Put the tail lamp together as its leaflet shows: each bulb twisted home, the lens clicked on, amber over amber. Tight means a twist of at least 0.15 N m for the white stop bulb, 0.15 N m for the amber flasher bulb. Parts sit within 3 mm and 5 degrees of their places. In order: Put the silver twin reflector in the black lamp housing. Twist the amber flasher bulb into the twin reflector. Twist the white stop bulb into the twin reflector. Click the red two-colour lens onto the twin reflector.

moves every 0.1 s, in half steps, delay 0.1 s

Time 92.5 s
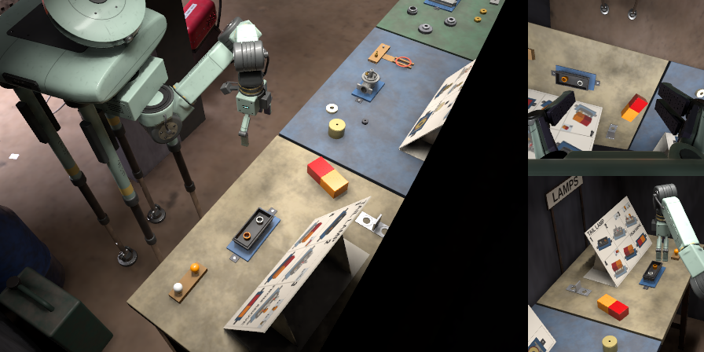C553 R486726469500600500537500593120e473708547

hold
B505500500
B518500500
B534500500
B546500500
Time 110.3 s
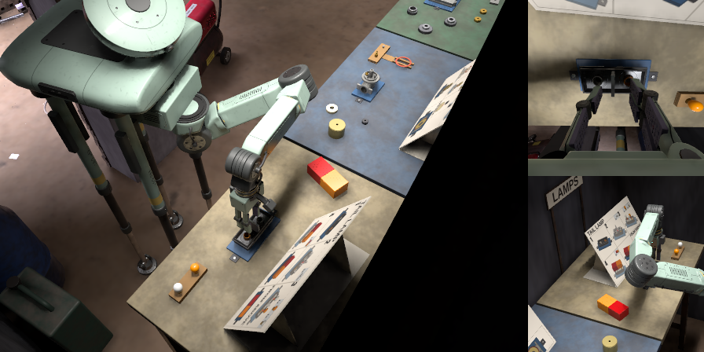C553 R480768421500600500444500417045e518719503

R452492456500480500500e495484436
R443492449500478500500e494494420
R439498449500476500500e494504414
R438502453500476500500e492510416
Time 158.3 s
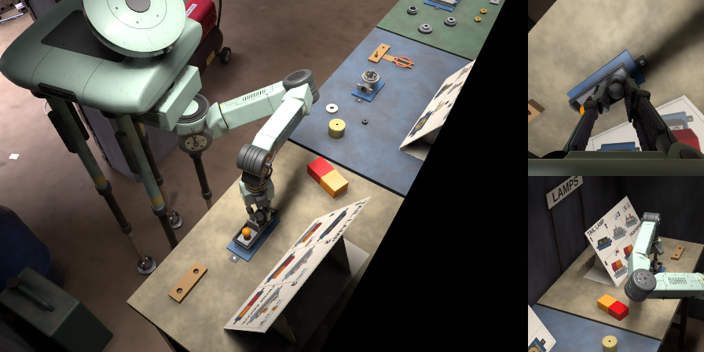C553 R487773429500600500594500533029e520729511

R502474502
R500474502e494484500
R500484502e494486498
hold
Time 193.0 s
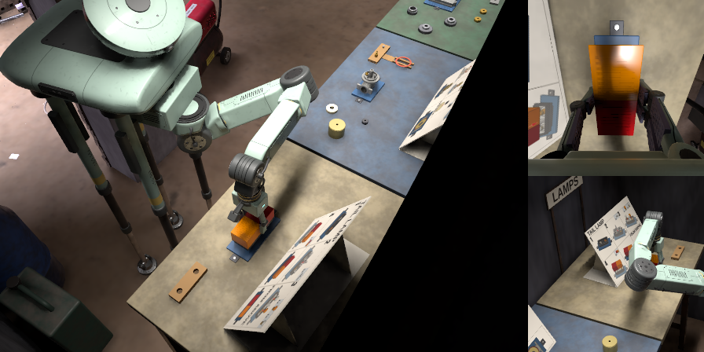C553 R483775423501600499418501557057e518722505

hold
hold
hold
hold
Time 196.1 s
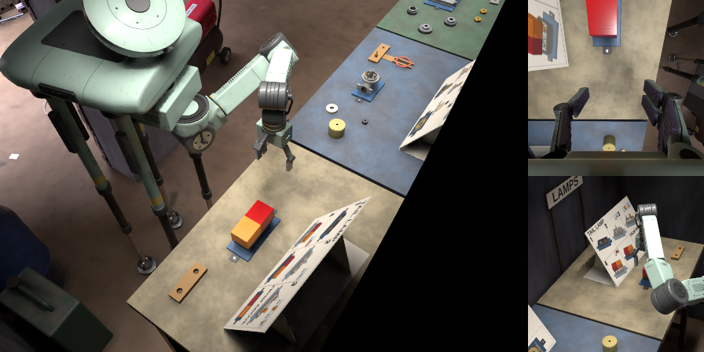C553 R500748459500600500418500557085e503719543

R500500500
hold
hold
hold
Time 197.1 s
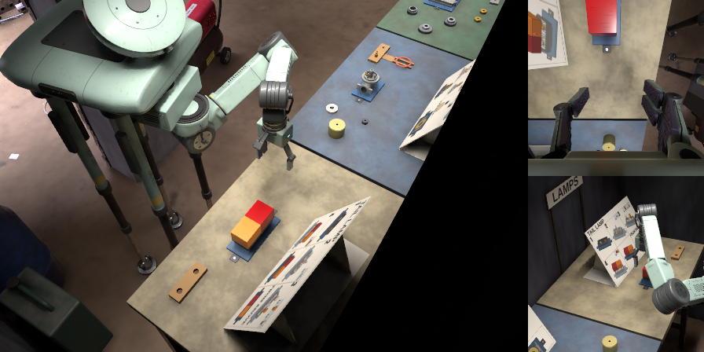C553 R500748459500600500418500557085e503719543

done
